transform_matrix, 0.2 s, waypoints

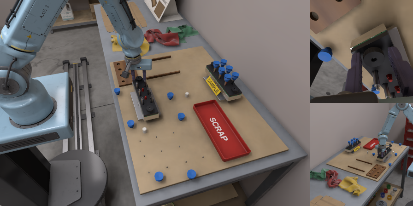R 469 97 95, 0 -1 -100, 95 -32 0, 36. Base. Camera 368 -617 683, 18 66 -73, 96 -27 -2
matrix: 0.321 0.947 0.001 0.469 0.947 -0.321 -0.005 0.097 -0.005 0.002 -1.000 0.095; gripper: 0.036
base: 0.000 0.000 0.000

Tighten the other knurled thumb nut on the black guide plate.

matrix: -0.130 0.992 0.001 0.468 0.992 0.130 0.000 0.088 0.000 0.001 -1.000 0.095
